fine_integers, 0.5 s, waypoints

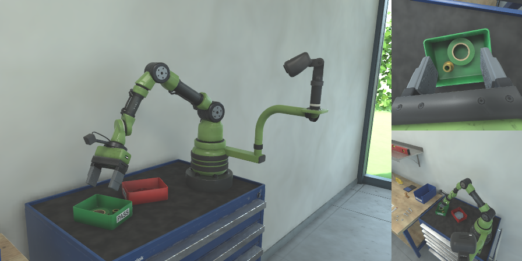R 428 -43 106, 56 20 -81, 33 -94 0, 68. Camera 908 743 451, -73 -65 -21, -67 74 2
42778,-4263,10605,-28499,-4862,-9287,6770

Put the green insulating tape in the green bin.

40629,-4139,14295,-28526,-4780,-9421,9400
